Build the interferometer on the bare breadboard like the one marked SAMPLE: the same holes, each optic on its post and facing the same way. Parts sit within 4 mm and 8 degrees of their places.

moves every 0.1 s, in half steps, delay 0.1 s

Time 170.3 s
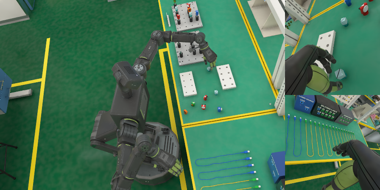C556 R472853376500600500588500452096t515488623i521606624m504606625r487607622l472604602e408857353 L544921576500600500441500581049t514495626i520408628m505452602r490460566l479461559e459873612

Li495486496m501504473
Lm501501489
Lm500501495
hold
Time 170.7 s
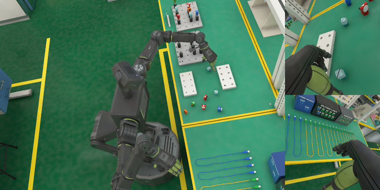C556 R472853376500600500588500452096t515488623i521606624m504606625r487607622l472604602e408857353 L544921576500600500441500581070t515512623i516397625m506456574r490460566l479461559e459873612

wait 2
L498514496t500485501i500511501
L499528492500502500500t500484501i500512501
L499532494t500486500i500512500
L500526497t499488500i499510500
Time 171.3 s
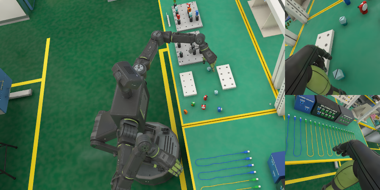C556 R472853376500600500588500452096t515488623i521606624m504606625r487607622l472604602e408857353 L544925575500600500442500582051t516498624i516408626m506456574r490460566l479461559e460874612

L500514500t499486500i499511500
Lt500486500i500511500
Lt500489500i500510500
L498498499t500501500i500502500
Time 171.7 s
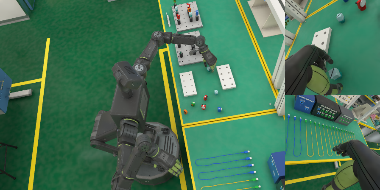C556 R472853376500600500588500452096t515488623i521606624m504606625r487607622l472604602e408857353 L544928575500600500442500581029t515482624i515421626m506456574r490460566l479461559e460875612

Lt500497499i500506499m500500498r500500499l500500499
Lt500498500i500506500m500500501r500500501l500500501
Li500505500m500500501r500500501l500500501
Lt500490500i500512500
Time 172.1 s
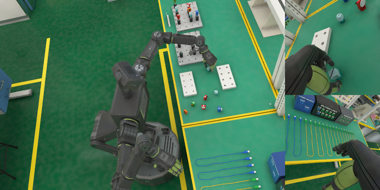C556 R472853376500600500588500452096t515488623i521606624m504606625r487607622l472604602e408857353 L544928575500600500442500582022t515479624i515428626m506457574r490460566l479461559e460875612

Lt500489500i501513500
Lt500489500i500509500
Lt500497500i500505500
Li501505498r500500499
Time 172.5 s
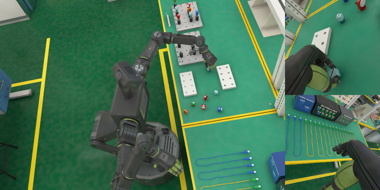C556 R472853376500600500588500452096t515488623i521606624m504606625r487607622l472604602e408857353 L544928575500600500442500581008t515470625i515438626m506456574r490460566l479461560e460875612

Lt501493497i502511496m500500497r500500497l500500498
Lt502487496i503515495l501500497
Lt502485496i502512496m500500497r500500497
Lt502485496i502513496m500500497r500500497l501499497
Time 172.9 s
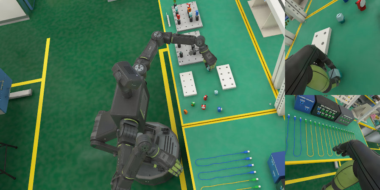C556 R472853376500600500588500452096t515488623i521606624m504606625r487607622l472604602e408857353 L544928575500600500442500581007t515471624i516441625m506456572r490460564l479461558e460875612

Lm500500497r500500497
Lm500500497r500500497l500500498
Lm500500497r500500497l500500498
hold
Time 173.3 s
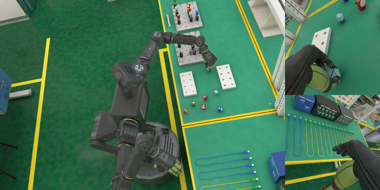C556 R472853376500600500588500452096t515488623i521606624m504606625r487607622l472604602e408857353 L544928575500600500442500581007t515470624i516440626m506456568r490460560l479460555e460875612

L500490500m500500497r500499497l500499498
L499470502500498500500
L489452512500492500500m500500497l500499498
L471442533500482500500r499499499
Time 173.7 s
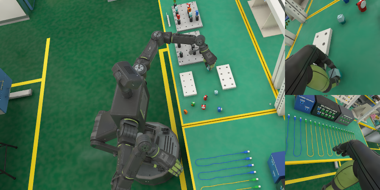C556 R472853376500600500588500452096t515488623i521606624m504606625r487607622l472604602e408857353 L543924575500600500441500581007t515470624i516440626m506456565r491459557l479459552e458873613

L455442554500474500500
L445456571500466500500m500499499r499499499
L441470581500462500500
L437476583500460500500
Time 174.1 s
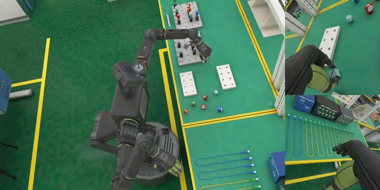C556 R472853376500600500588500452096t515488623i521606624m504606625r487607622l472604602e408857353 L533913588500600500425500566007t515470624i516440626m506455563r490458556l478459551e441870618

L434478583500460500500e409496513
L434480583499460502500e410500504
L436480584499458502500e417498499
L438478581502460501500e425496494
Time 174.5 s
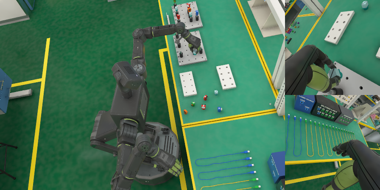C556 R472853376500600500588500452096t515488623i521606624m504606625r487607622l472604602e408857353 L519909607500600499408501539008t515470624i516440626m506455563r490458556l478459551e421869619

L439476580502460501500
L439476580500460500500
L439482577500460500500
L440488575502462501500
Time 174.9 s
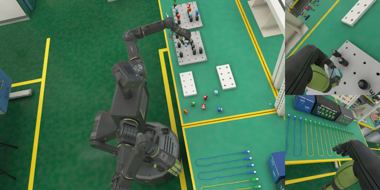C556 R472853376500600500588500452096t515488623i521606624m504606625r487607622l472604602e408857353 L504904625501600500400501509008t515470624i516440626m506455563r490458556l478459551e406868617

L450494565500468503500
L467504545499478502500
L484512525500488500500
L495508511
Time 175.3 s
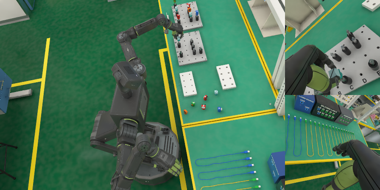C556 R471853376500600500588500452096t515488623i521606624m504606625r487607622l472604602e408857353 L494904637500600499401500488007t515470624i516440626m506455563r490458556l478459551e399867614

L500500500t503486496r500499500
L502498497502500501500
hold
hold
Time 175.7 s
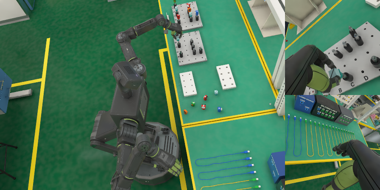C556 R472853376500600500588500452096t515488623i521606624m504606625r487607622l472604602e408857353 L494905638500600500401500487007t516470624i516440626m506455563r490457556l478459551e399867614

L501498498
hold
L502498497
hold
hold
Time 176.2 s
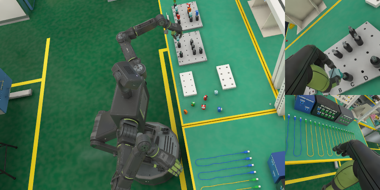C556 R472853376500600500588500452096t515488623i521606624m504606625r487607622l472604602e408857353 L494905638500600500401500487007t516470624i516440626m506455563r490457556l478459551e399867614

L506500499500506500500
L508502499500510500500
L508506499
L504510498
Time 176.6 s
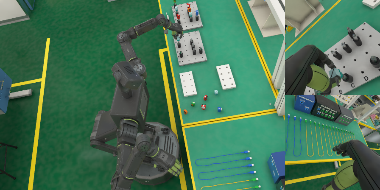C556 R472853376500600500588500452096t515488623i521606624m504606625r487607622l472604602e408857353 L495906638500600500400500491007t516470624i516440626m506455563r490457556l478459551e401867615

L501514498
L501514498
L501508498
hold
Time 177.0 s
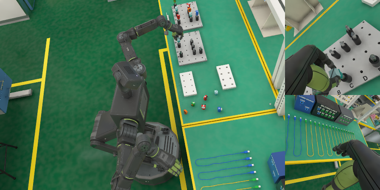C556 R472853376500600500588500452096t515488623i521606624m504606625r487607622l472604602e408857353 L495909638500600500400500491007t516470624i516440626m506455563r490457556l478459551e400868615

hold
L503504500500502500500
L503508500
hold
hold
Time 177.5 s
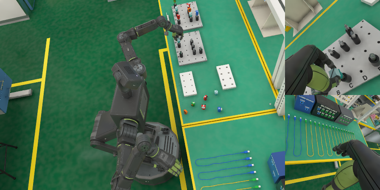C556 R472853376500600500588500452096t515488623i521606624m504606625r487607622l472604602e408857353 L495910638500600500400500492007t516470624i516440626m506455563r490457556l478459551e400868615

Lt501489497i501510497
Lt500496499i500503499
Lt500501500i500499500
Lt500503500i500497500
Lt500505500i500496500
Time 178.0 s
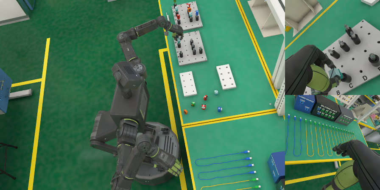C556 R472853376500600500588500452096t515488623i521606624m504606625r487607622l472604602e408857353 L495910638500600500400500492010t516471624i516439626m506455563r490457556l478459551e400868615

Lt500509500i500489500m500502503r500501502l500501502
Lt499505500i499492500m500501504r500502506l500502505
Lt499502500m500501509r500502506l500501504
L501494498m500501507r500500502
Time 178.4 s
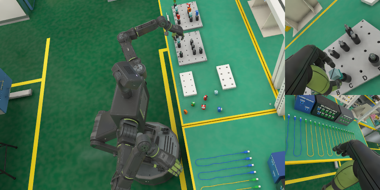C556 R472853376500600500588500452096t515488623i521606624m504606625r487607622l472604602e408857353 L495910638500600500400500492021t515478624i516429626m506456566r490459560l478460555e400868615

L502476497t500499500m500500506r500500502l501500502e502508501
L505462489r500499503e506502502
L520464460500502500500
L534476426r500500502l500500502
